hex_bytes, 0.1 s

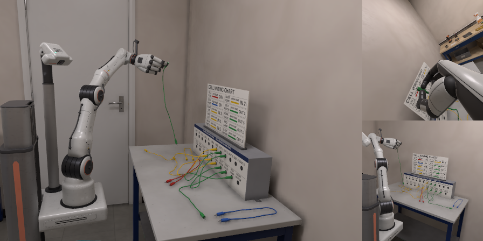R -81 -8 1610, 93 26 26, 27 -1 -96, 0, tips 23 52 155, 26 77 157, 9 64 88, -15 62 78, -32 60 71. Base. Camera 573, 1 20 98, 100 -4 0

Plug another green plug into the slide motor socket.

7E88DC7C77F77C77EBFFF800800800800800800800800800800800800800800800800800800
